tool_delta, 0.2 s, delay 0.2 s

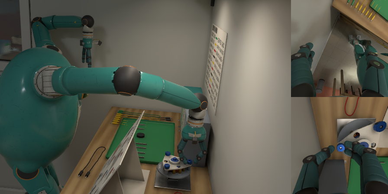R 214 590 1061, 0 100 0, -100 0 6, 24, tips 0 -21 146, 12 20 146, -12 20 147. L -311 393 1760, 0 100 0, 34 0 -94, 126, tips 0 75 145, 12 -74 147, -12 -74 147. Base. Camera 691, 2 31 95, 100 -7 0

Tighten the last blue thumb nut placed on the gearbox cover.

R498501501500500404500t500500500i500500500m500500500 L500500500 B500500500
